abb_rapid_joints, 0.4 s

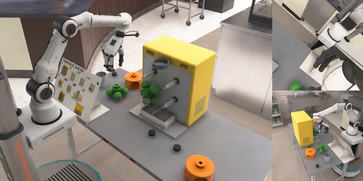R joints 2 29 77 -51 134 124, 566 -44 277, 9 4 -100, -99 -7 -10, 58, tips 21 27 177, 34 106 178, 9 106 178, -14 57 94, -30 55 84. Torso joints 505. Base. Camera -468 -1208 1135, 60 57 -56, 69 -73 -1
MoveAbsJ [2.2,29.1,76.8,-51.5,133.7,123.6], vmax, fine, tool0;
g_MoveTo 57.6;
Set_thumb [20.8,26.7,176.9];
Set_index [33.7,105.7,178.1];
Set_middle [8.7,105.6,178.3];
Set_ring [-13.8,57.4,94.0];
Set_little [-30.0,55.4,84.4];
Set_torso [505.0];
Set_base [0.0,0.0,0.0];

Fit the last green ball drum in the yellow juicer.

MoveAbsJ [-3.1,42.8,68.1,-50.8,132.5,128.9], vmax, fine, tool0;
g_MoveTo 57.7;
Set_thumb [20.8,26.8,176.9];
Set_index [33.8,106.0,178.1];
Set_ring [-13.8,57.3,93.1];
Set_little [-30.4,55.2,84.5];
Set_base [-0.2,0.2,0.0];
